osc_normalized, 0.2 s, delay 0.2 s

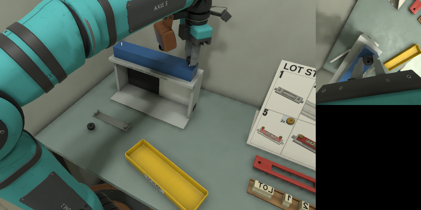R 487 -161 258, 0 0 -100, -75 -66 0, 27. Camera -112 -262 627, 68 24 -69, 34 -94 2

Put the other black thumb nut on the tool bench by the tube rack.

[-0.002, -0.003, 0.046, 0.000, 0.000, 0.000, 0.69]
